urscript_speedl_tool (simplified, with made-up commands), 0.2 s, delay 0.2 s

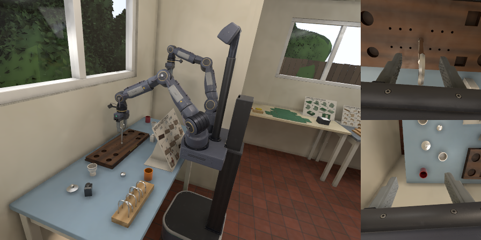R -64 258 1619, 0 100 0, -21 0 -98, 77. L -342 569 1159, 0 100 0, 33 0 94, 61. Base. Camera 721, 4 37 93, 99 -11 0

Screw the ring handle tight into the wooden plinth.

right: speedl(in_tool([0.000, 0.000, 0.000, 0.00, 0.00, 0.00]), a=5)
right: rq_move(76)
left: speedl(in_tool([-0.004, 0.002, 0.003, 0.00, 0.00, 0.02]), a=5)
left: rq_move(206)
set_base([0.000, 0.000, 0.00])
